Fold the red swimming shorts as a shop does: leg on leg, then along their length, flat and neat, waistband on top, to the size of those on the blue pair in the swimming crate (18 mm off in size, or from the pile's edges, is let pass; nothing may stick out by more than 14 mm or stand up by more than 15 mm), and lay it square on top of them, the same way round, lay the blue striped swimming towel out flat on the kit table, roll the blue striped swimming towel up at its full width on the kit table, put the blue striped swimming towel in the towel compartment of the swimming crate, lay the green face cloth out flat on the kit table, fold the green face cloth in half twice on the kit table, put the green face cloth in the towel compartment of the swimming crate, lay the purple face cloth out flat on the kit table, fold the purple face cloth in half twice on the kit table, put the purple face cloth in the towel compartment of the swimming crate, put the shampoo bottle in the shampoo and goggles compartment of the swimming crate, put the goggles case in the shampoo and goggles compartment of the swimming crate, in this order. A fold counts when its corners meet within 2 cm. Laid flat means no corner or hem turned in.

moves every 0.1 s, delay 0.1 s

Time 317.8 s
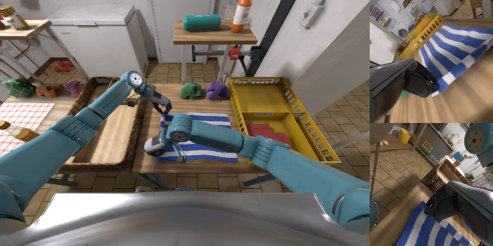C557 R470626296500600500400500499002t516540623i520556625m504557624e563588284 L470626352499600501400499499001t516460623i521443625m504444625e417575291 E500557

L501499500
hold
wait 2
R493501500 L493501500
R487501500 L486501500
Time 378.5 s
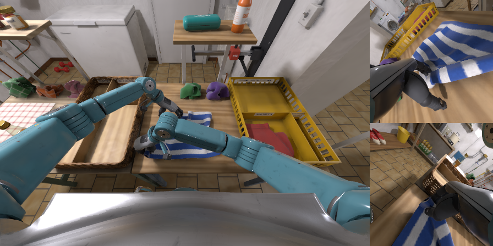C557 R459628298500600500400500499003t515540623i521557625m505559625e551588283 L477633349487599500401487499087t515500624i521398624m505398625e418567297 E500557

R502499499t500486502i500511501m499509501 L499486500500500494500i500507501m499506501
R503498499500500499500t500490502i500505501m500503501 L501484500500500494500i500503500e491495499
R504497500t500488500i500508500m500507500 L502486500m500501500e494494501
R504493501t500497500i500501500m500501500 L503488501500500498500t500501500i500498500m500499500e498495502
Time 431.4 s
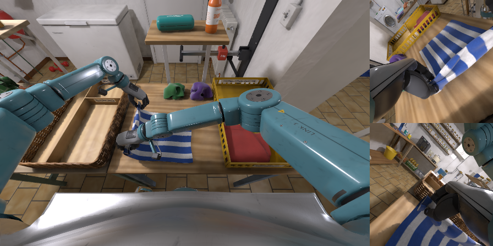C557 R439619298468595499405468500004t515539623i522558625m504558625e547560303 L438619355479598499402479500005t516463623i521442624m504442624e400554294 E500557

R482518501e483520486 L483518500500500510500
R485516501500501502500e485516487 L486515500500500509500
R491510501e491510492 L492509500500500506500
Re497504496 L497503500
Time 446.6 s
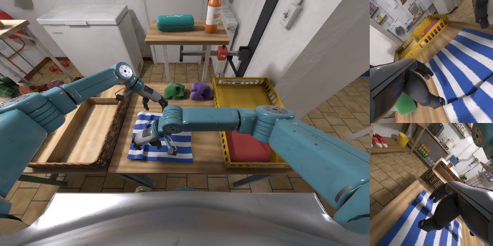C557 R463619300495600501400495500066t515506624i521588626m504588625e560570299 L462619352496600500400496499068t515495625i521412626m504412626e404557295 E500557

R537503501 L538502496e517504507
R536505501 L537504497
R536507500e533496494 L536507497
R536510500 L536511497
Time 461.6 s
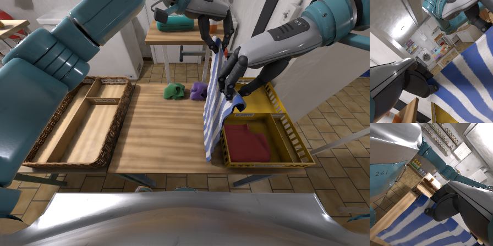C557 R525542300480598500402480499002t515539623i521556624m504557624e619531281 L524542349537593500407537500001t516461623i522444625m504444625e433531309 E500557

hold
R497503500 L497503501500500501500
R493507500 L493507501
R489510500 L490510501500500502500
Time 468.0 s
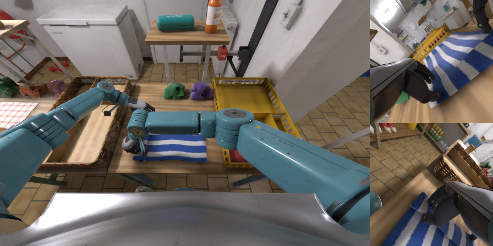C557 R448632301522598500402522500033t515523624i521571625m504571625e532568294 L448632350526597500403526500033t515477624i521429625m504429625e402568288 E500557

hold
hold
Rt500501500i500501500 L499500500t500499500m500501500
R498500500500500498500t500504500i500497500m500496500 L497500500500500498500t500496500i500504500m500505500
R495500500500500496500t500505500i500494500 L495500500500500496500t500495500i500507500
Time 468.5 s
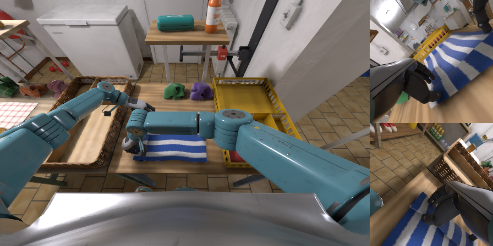C557 R448632301523597500403523500034t515522624i521571625m504571625e531568294 L448632350526597500403526500033t515477624i521429625m504429625e402568288 E500557

R493501500500500495500t500505500i500492500m500496500 L493501500500500494500i500504500m500505500
R493501500500500495500t500504500i500495500m500496500 L493501500499500493500t500496500i500505500m500505500
R496500500501500496500t500504500i500496500m500496500e487500493 L494502500499500492500t500497500i500504500m500505500
R498500500t500504500i500496500m500496500e495506494 L496501500500500494500t500496500i500505500m500505500
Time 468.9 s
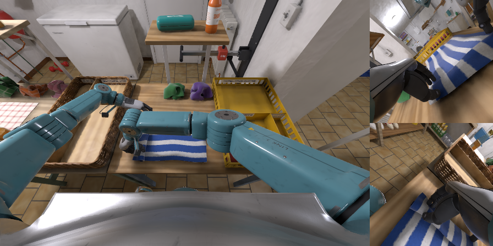C557 R446632301529596500404529500022t515528624i521564625m504566625e524566291 L445632350534594500406534500022t515472624i521435625m504435625e404569289 E500557

R501501500500500505500t500504500m500496500e511512499 L499501500500500503500t500496500i500505500m500504500
R502502500500500513500t500504500i500497500m500496500e526515505 L502502500500500512500t500496500
R504502500500500516500t500507498i500496499m500498499 L504501500500500516500t500498500
R504503500500500517500t502522492i499486495m501493497 L504501499500500517500t501490497i500507498m500504498
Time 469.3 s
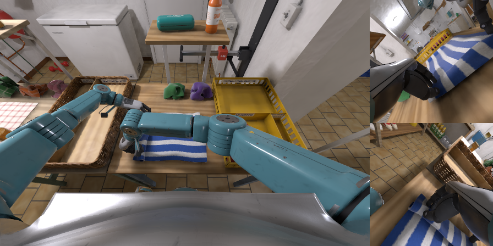C557 R445632301522597500403522500013t515533624i521560625m504561625e528570291 L445633350531595500405531500011t515467624i521441625m504441625e404569289 E500557

R503503500500500517500t504532485i499479491m501489496 L503501500501500518500t500499500i500501500m500501500e491487502
R504503500500500517500t503524489i499484493m501492497 L503502500501500517500t500495499i500503499m500502499
R504503500500500517500t502520492i500487495m500494498 L503502500500500517500t501493498i499504498m500503499
R504503500500500516500t502517493i500488495m500495498 L504503500499500517500t501493498i499504498m500503499
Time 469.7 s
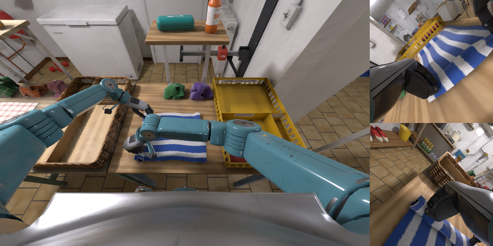C557 R446634301498600500400498500001t516540622i520556624m505557624e541577291 L445634350506600500400506500004t515463623i521444625m504443625e400565289 E500557

R503501500500500515500t502512496i501491497m500497499 L503501500500500515500t500498499i500501500m500501500
R502500500500500514500t500501500i500499500m500501500 L502499500500500513500t499506502i501495502m500496501
R501500500500500513500t499493502i501504501m500503501 L501499500500500513500t499509502i501493502m500494501
R501500500499500513500t499492502i500505501m500503501 L501499500500500513500t499508502i500493501m500494501
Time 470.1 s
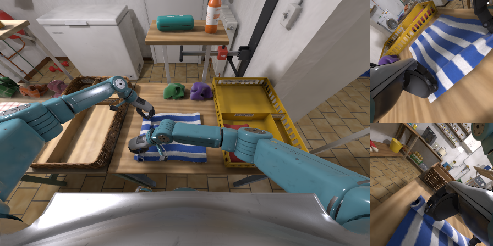C557 R446634301476597500403476500003t516540623i521557625m504558625e551583288 L445634350483599500401483500000t516459622i521445624m504444624e402561292 E500557

R501499499499500513500t499490501i500506500m500504500 L501499500500500512500t500507501i500492501m500494501
R501499500500500511500i500502500m500502500 L501499500500500510500t500504501m500495501
R498500500500500501500t500489500i500505500m500505500 L499499500500500502500t500506500i500491500m500492500
R495501500500500491500i500502500m500502500 L495500500500500492500t500502500i500494500m500495500e491500496
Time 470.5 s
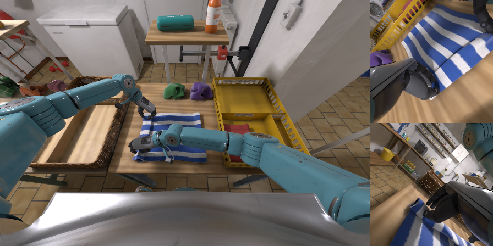C557 R446633301459591500409459500015t515532624i521562625m504562625e556586286 L445633350467594500406467499016t515469624i521438625m504437625e404558295 E500557

R492500500500500486500t500486500i500507500m500507500 L491501500500500487500t500507500i500489500m500490500
R491500500500500485500t500486500i500507500m500507500 L490501500500500486500t500507500i500489500m499490500
R493502501500500484500t501488500 L493502500500500485500i500490500m499492500
R495504500500500483500i500503500m500503500 L495504500500500483500
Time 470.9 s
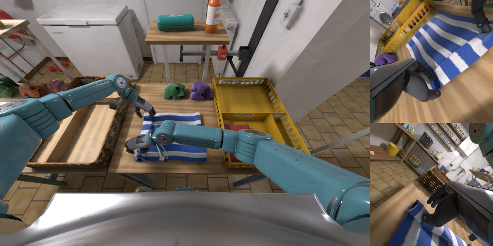C557 R444633301474597500403474500033t515521624i521569625m504569625e549583288 L443633350481598500402481499033t515475625i521427625m504427625e401559292 E500557

R496504500500500482500t501495501 L496505500500500483500
R496504500500500482500t501496501i500502500m500502500 L496505500500500483500t501502500m500498500
R496504500500500482500 L497505500500500483500i500499500m501499500
R496504500500500483500t500499501 L497505500500500484500i500501501m501500501
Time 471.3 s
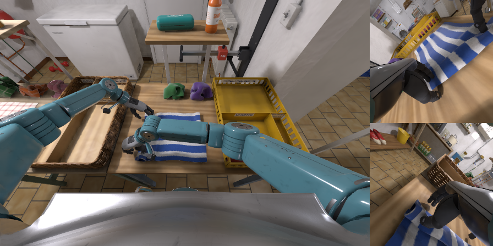C557 R443635301500600500400500500042t515515624i521572625m504572625e537577290 L442634350505600500400505499040t515478624i521422625m503423625e400564289 E500557

R498502500500500489500t500501501 L498503500500500490500t500501500i500502501m500502501
R499501500t500502500 Li500503500
Rt500503500 Li500503500m500503500
Rt500503500 Li500503500m500503500
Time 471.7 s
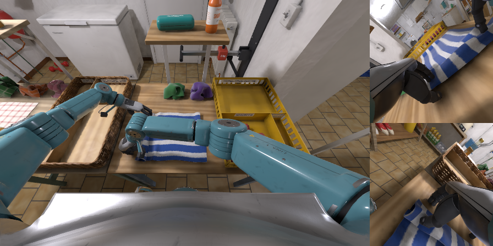C557 R442635301516599500401516500043t515515625i521573625m504573625e528572289 L441635350521598500402521499040t516479624i521423626m504424626e402568288 E500557

R500500500t500503500i500497500m500497500 L500502500500500500500t499498500i500503500m500504500
R502501500500500498500t500506500i500496500m500496500 L501502500500500498500t500499500m500501500
R505501501500500496500t500506500i500495500m500495500 L503503500500500496500t500495499i500504499m500502499
R505501500500500494500t500506500i500495500m500495500 L504503500500500494500t500489498i500508498m500504498
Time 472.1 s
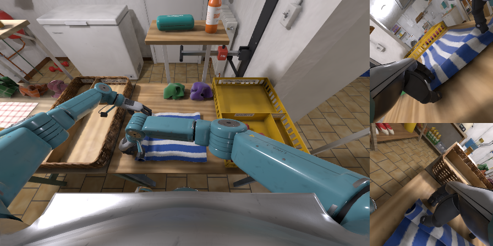C557 R443636301517599500401517500038t515518625i521571625m504571625e527572289 L442635350522598501402522499037t515479624i521427626m504427626e402568288 E500557

R506501500500500494500t500506500i500495500m500495500 L504503499500500494500t500489498m500504499
R505500500500500498500t500505500i500496500m500496500 L504501499500500498500t501487497i500508498m500505499
R504500500500500503500t500505500i500496500m500496500e511501505 L503499500499500502500t501488497i500508498m500505499
R503499500500500506500t500505500e515503505 L503498500499500504500i500508499m500505500
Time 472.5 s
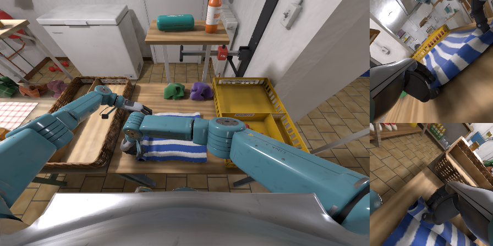C557 R445635301524597500403524500024t515526625i521565625m504565625e527571289 L443636350528596501404528499019t516467622i521434624m504432624e404569288 E500557

R504499501500500507500t500505499i500497499m500498499 L503499500500500505500t500494499m500504500
R504499500500500511500t501512497i500492498m500496499 L503498500500500509500t500495499i500505499m500504499
R505498500500500515500t502518494i499488496m500493498 L504497501500500512500t500494499i500505499m500504499
R506498500500500517500t502517494i499489496m500494498 L504497500500500514500t500494498i499506499m500505499
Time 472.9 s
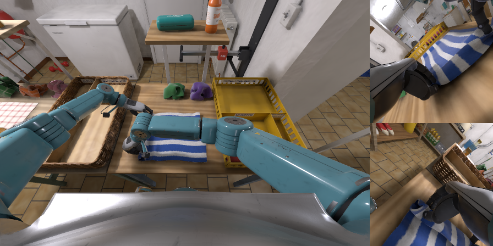C557 R446635301512599500401512500015t515532624i521561625m504562625e534574291 L444635350520598500402520499007t516460621i521440623m504436624e402568288 E500557

R505499500500500516500i500492498m500494498 L504498500500500513500t500493498e495488504
R503499499500500511500 L502499500500500508500t500492498i500507499m500504500e498491504
R501500500i500493498 Li500507498
Rt501511496i499492497m500496498 Lt501490497i500508498m500504500
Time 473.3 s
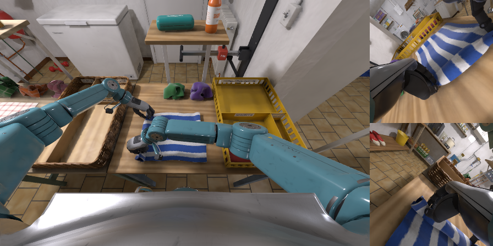C557 R447634301491600500400491500004t516539622i521556624m504558624e546579291 L445634350503600500400503499005t516460622i521442624m504440624e400564290 E500557

Rt501512496 Lt501489496i499508497m500505499
Rm500495498 Li500509497
Rm500495499 Lt501488496
Ri500491497
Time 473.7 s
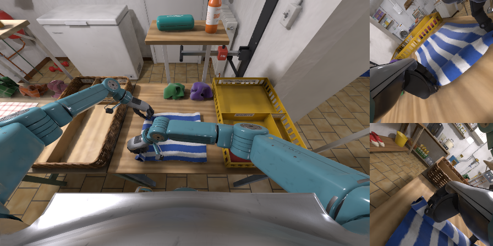C557 R447634301491600500400491500003t516539622i521556624m504558624e546580291 L445634350503600500400503499003t516460622i521442624m504443624e400564290 E500557

Li499509497m501502499
R500500500t501513496 Li499510497m501503499
Lt500488495
R500499500i499491497m501495498 L501499500500500501500
R502496500500500502500t501514495i499490496 L503496500500500506500t500487495
R504493500500500505500m500494498 L505493501500500511500i499510496
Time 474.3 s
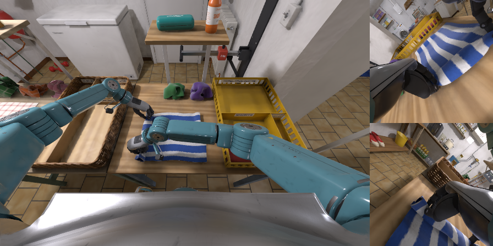C557 R447634301491600500400491500003t516539623i521556625m504557625e546580291 L445634350503600500400503499002t517460623i521442625m505445623e400564290 E500557

R506493499500500506500 L508492501500500513500
R508493499500500506500 L510492501500500513500
R509494499500500508500i499489496 L511493500500500512500
R512495499500500509500 L512494500500500511500
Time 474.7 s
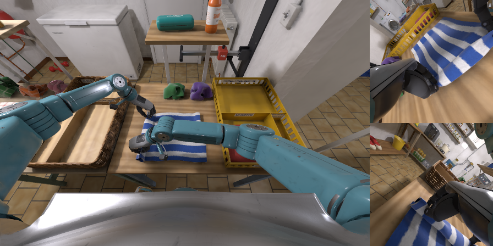C557 R449631301483599500401483500002t515539623i521556624m504557625e552581291 L448631350485599500401485499002t516461623i521443624m505445623e401559293 E500557

R514496499500500509500m501494497 L515495501500500510500
R514497499500500509500 L516496501500500509500
R513499499499500510500 L515498500500501509500i500510497
R513501500499499510500 L514500500500500509500
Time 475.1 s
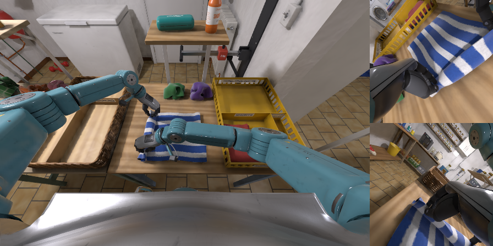C557 R454629300470595501405470500002t515539623i520555625m504556625e562584289 L453629350471596500404471499002t516461623i521443624m505445623e406556297 E500557

R513503500500499510500t502514495 L513502500500500510500
R512503500500500509500 L512502500500500509500t501486495m500502500
R508502500 L508501500500500506500i499511496
L503501500500500502500
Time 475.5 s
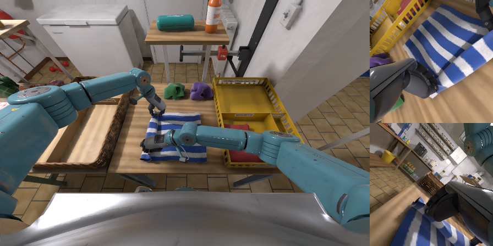C557 R459629300457590500410457499002t514539623i520555625m504556625e570585286 L458629350458591500409458500001t516461623i521443625m505445623e414555301 E500557

R499500500500500500500 Lt501485495m500502499
hold
Lt501485494m500503499
R501500500 Lt501485494i499512496
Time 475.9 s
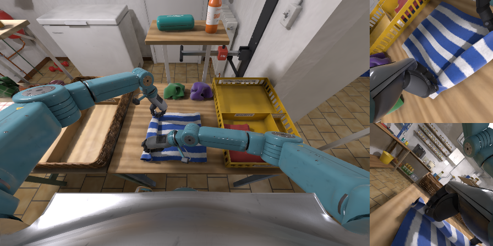C557 R460630300456590500410456500002t514539623i520555625m504556625e571585286 L459629350456590500410456499001t516460623i521443625m505446624e415555301 E500557

R502500500 L502500500 B500502500
R505500500e505497502 L504500500 B500505500
R507500500e507496502 L507500500t501484494 B500507500
R509500500 L509500500m500503499 B500509500
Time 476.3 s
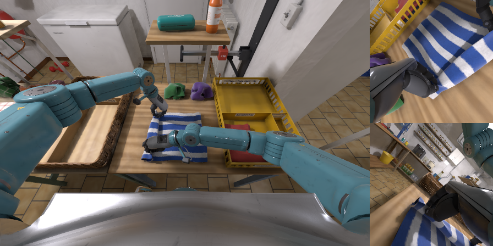C557 R462630300456590500410456500002t514539623i520555625m504556625e573584287 L460629350456590500410456499001t516461624i521443626m505446624e416555301 E500557

R512500500 L512500500i499513495 B500512500
R513500500 L514500500e510497504 B500513500
R514500500 L514500500 B500514500
R515500500 L515499500 B500515500
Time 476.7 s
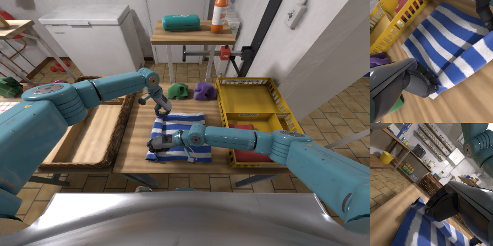C557 R467630300456590500410456500002t514539623i520555625m504556625e578583286 L466629351456590500410456499001t516461624i522443625m505446624e420554303 E500557

R515500499 L515500500 B500514500
R513500500 L513500500 B500513500
R512500500 L512500500 B500512500
R511501500 L510500500 B500510500
